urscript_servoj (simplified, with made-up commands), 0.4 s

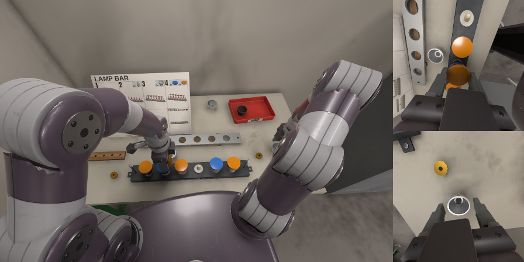R joints 46 27 29 100 0 24 -129, 314 -455 49, 0 0 -100, 99 -13 0, 70. L joints -30 2 29 120 0 29 -68, 302 51 136, -1 0 -100, -99 14 1, 52. Torso joints 730. Base. Camera 12 -15 744, 55 -10 -83, -19 -98 0
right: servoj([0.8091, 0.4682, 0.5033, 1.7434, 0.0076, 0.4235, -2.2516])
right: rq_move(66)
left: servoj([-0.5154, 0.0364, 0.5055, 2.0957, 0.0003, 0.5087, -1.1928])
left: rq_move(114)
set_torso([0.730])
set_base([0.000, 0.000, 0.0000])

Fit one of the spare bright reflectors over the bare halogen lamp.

right: servoj([0.8091, 0.4922, 0.5156, 1.7320, 0.0084, 0.3949, -2.2519])
left: rq_move(140)
set_base([0.000, 0.000, 0.0004])
